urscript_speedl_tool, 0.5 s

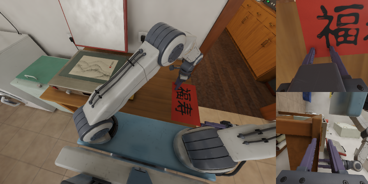R 388 550 128, -97 0 22, 0 -100 0, 30. L 279 542 396, 0 100 0, -22 0 -97, 40. Camera 1335, 0 84 53, 100 0 0

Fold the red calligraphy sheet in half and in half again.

speedl(in_tool([-0.001, 0.064, 0.029, 0.00, 0.00, 0.13]), a=5) # right
rq_move(160) # right
speedl(in_tool([0.000, 0.000, 0.000, 0.00, 0.00, 0.00]), a=5) # left
rq_move(128) # left
